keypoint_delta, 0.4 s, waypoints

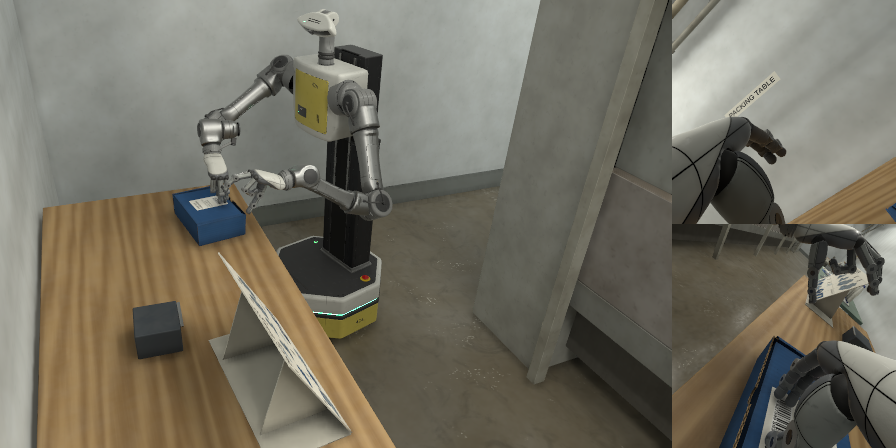R -362 916 1745, -6 100 -3, 39 -1 -92, 35, tips 14 25 134, 26 77 135, 7 77 135, -11 44 71. L -266 814 1538, -69 61 -39, 53 79 30, 99, tips 9 7 134, 25 -109 135, 7 -109 135, -11 -44 71. Base. Camera 1009, 2 50 87, 100 -5 0

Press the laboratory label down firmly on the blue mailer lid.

R498491499514501478494501524t502511500i500485500m500485500r500500500 L500500500497496498502504501t501500500i500500500m500500499r500500500
